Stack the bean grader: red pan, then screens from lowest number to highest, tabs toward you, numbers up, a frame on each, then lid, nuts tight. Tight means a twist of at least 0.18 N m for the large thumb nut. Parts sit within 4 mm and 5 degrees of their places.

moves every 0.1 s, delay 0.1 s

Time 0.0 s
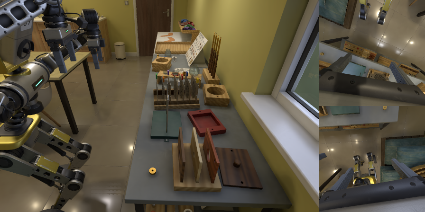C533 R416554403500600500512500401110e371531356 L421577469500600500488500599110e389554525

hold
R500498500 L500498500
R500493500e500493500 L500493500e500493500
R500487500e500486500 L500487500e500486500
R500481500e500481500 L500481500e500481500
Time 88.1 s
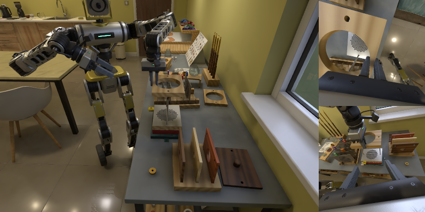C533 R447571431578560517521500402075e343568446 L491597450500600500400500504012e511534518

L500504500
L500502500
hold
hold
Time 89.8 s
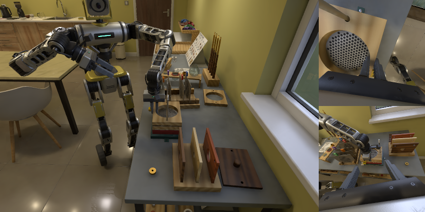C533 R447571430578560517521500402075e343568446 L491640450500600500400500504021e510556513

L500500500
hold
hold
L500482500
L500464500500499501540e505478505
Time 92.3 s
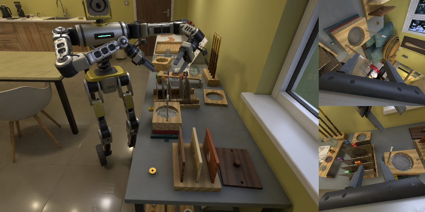C533 R492592491573568507509501400046e389572451 L523584471447561441466421448075e534550572

R529519540500502502500 L532501522498492517500
R527521538499503502500 L531505521498493518500
R519524528 L528511520498494518500
R511525516500501501500 L525517518499494518500
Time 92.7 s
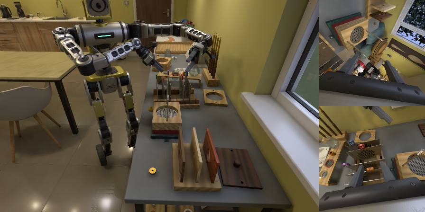C533 R504600508571570503505500400046e407575463 L537585481440545433494415448075e533554579

R504517506 L516521512500495515500e500507498
R501506502 L507521506499497512500e501506494
Re500498499 L502513502499498507500
hold
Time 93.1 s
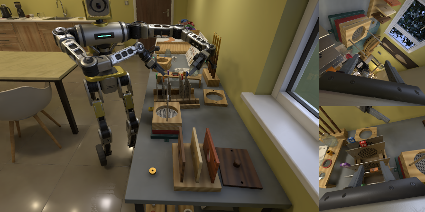C533 R506606511570571503504500400046e410579467 L543593485437531429515415450075e533557578

hold
hold
R500513499500501499500
R500524499500501498500
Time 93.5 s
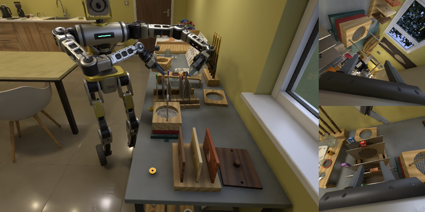C533 R506606511571571503504500400046e410578467 L543593485437530429516415450075e533558578

R499525499500500498500
R500520499
R500515500
R499510501
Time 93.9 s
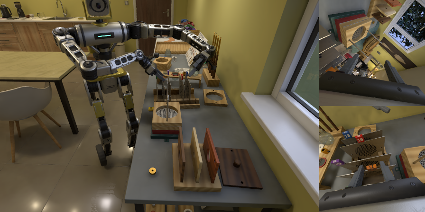C533 R506616510572569503504500400046e407584468 L543593485437530429516415450075e533558578

R499505500
hold
hold
R500500500500500500460
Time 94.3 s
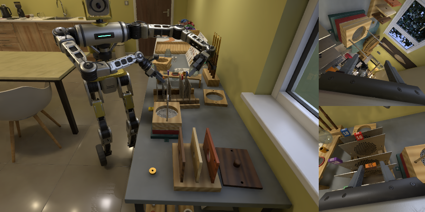C533 R506618510572569503504500400046e407585468 L543593485437530429516415450075e533558578

R500500500500500500460
R500500500500500500465
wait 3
R501496500
R502493500
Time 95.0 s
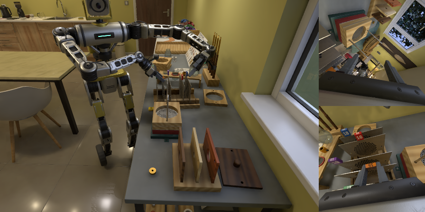C533 R506618510572569503504500400026e407585468 L543593485437530429516415450075e533558578

R502488500
R501485500e503490497
R500480501
R500476500
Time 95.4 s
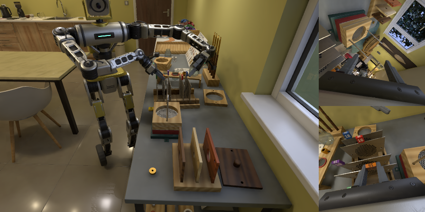C533 R506614510572570503504500400026e408582468 L543593485437530429516415450075e533558578

R500468500
R500461500
R500457500
R500455500
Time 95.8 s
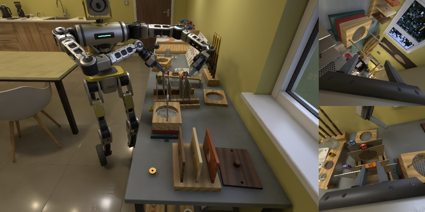C533 R506600510572569503504500400026e410576466 L543593485437530429516415450075e533558578

R499454500e507472498
R499454500
R499458500 L500500500
R500466500
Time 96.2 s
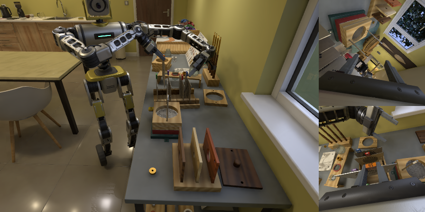C533 R506581510572569503504500400026e413565466 L543593485437530429516415450075e533558578

R500480500
R500493500
hold
hold
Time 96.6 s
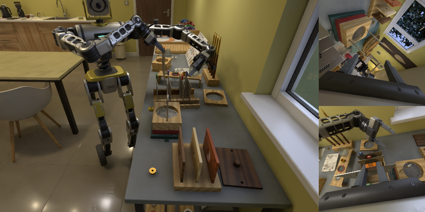C533 R506571510572569503504500400026e414560466 L543593485437530429516415450075e533558578

R500489500494495500500
R500478499489489499500
R500474500486487499500 L500500500
R500475500486487499500
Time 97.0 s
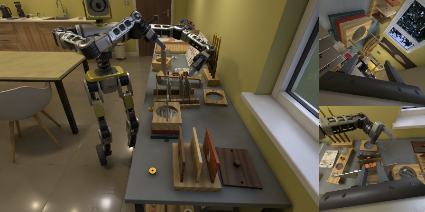C533 R506565510572569503514489402026e415556466 L543593485437530429516415450075e533558578

R501474500486487499500
R500474500486487500500
R499474500486487500500
R499474499486487499500
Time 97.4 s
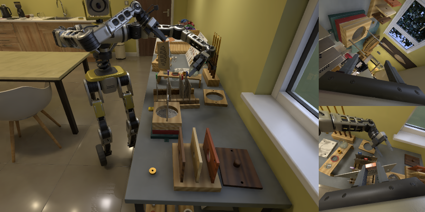C533 R506554510572570502533468411026e415546467 L543593485437530429516415450075e533558578

R499475496486487499500
R498476494486487499500
R496478490486487499500
R495480485486487500500
